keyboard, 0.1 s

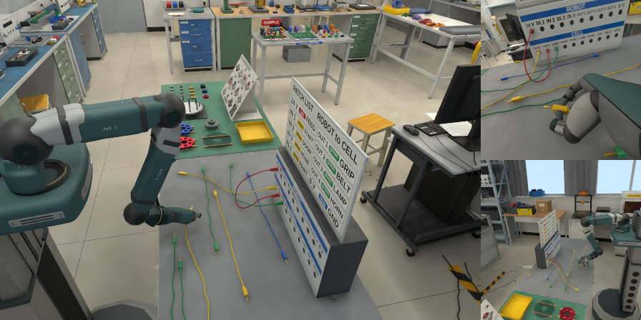R -177 845 832, 17 64 74, 96 6 -28, 2, tips 18 34 106, 18 57 108, 7 44 63. Base. Camera 889, 1 58 81, 100 -1 0

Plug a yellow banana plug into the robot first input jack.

> r2 x2
